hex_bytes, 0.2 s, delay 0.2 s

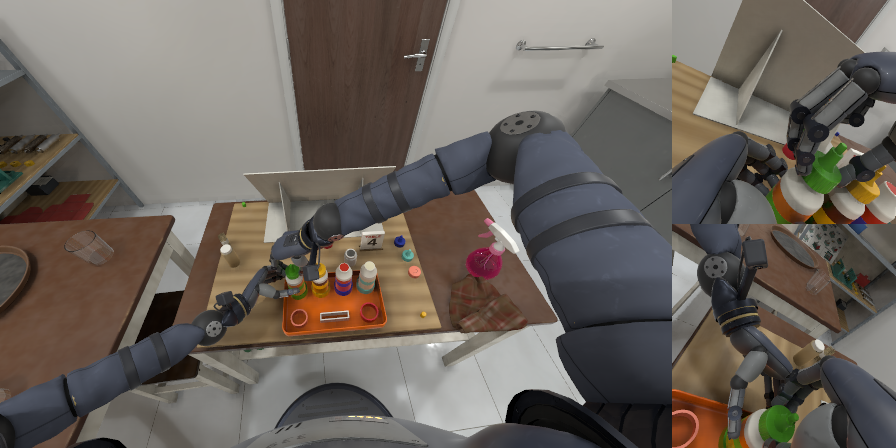R -112 555 306, 0 100 0, -98 0 18, 28, tips 15 24 125, 24 66 125, 7 67 125, -10 43 56, -22 42 51. L -116 613 308, 92 35 19, 21 0 -98, 38, tips 15 -17 124, 21 -71 126, 4 -71 126, -12 -69 121, -28 -88 110. Base. Camera 701, 0 77 64, 100 0 0

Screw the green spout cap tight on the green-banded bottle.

7F57F27FF7FB80DB1DDDD800800800800800800800800800800800800800800800800800800800800800C17800800800800800800800800800800800800800800800800800800
